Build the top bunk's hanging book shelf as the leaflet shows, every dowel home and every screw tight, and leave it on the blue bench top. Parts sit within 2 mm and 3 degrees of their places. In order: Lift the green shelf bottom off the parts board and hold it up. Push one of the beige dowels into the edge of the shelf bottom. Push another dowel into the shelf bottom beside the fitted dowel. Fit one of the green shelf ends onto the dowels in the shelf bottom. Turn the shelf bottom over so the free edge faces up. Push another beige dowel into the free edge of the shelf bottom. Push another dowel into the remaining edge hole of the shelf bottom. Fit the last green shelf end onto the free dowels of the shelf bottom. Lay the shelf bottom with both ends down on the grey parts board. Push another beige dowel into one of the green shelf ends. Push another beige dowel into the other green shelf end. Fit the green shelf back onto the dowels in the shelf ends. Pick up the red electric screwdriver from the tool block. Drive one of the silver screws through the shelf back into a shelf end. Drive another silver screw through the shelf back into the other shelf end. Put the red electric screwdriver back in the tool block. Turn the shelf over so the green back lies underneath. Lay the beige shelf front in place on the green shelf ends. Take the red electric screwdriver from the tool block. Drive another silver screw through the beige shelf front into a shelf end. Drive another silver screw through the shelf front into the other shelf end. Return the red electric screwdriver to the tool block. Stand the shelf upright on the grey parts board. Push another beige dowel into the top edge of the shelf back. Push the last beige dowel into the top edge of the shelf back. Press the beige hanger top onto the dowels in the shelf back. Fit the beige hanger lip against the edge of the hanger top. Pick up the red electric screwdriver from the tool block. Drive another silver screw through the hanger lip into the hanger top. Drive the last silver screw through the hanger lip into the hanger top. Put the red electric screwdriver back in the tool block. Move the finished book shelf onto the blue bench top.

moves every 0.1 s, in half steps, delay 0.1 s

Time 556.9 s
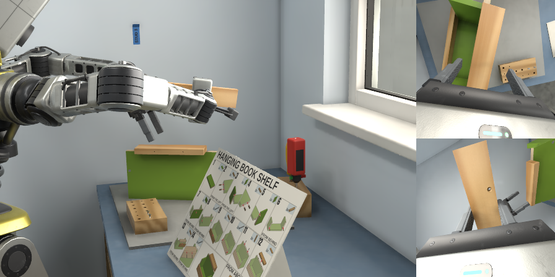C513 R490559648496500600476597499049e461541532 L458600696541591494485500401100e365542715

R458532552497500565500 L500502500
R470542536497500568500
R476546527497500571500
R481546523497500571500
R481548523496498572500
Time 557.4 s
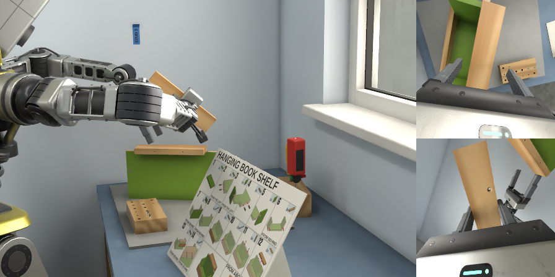C513 R481569660496500600424564497049e468550538 L458601696542591494485500401100e365542716

R481548523496498572500
R482548522497500571500
R482548522497500571500
R481546523497500571500
R481546523496500572500
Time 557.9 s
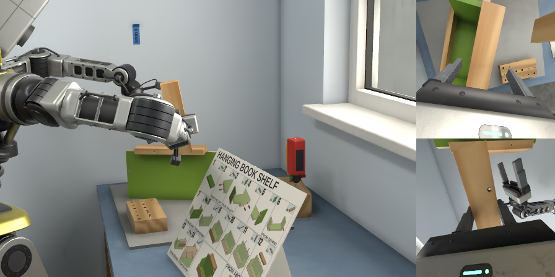C513 R476583666495500600400502495049e472560544 L458601696542591494485500401100e365542716

R481548523496500572500
R481548523497500571500
R481546523497500571500
R482548522497500571500
R482548522497500571500
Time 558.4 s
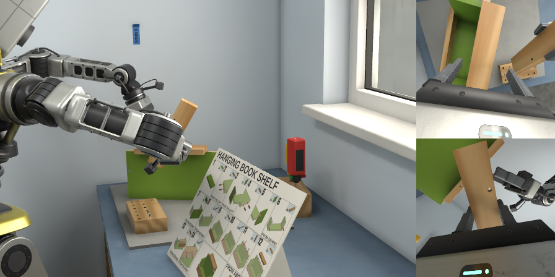C513 R470595673495500600421439496049e474570551 L458601696542591494485500401100e365542716

R482548522496500572500e506530530
R481546523494498571500
R482544522496500566500
R485540519498500559500
R487534518498500551500
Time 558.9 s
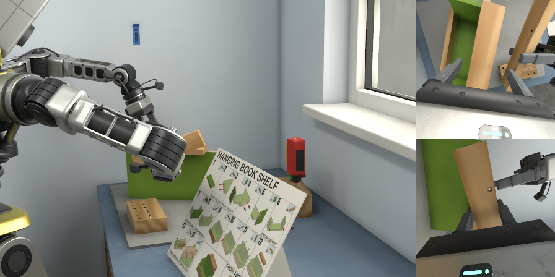C513 R465608679495500600474403499049e475579559 L458601696542591494485500401100e365542716

R492524524497500538500
R497516530499500525500
R501506537500500511500
R504502537
R505500523500500500500
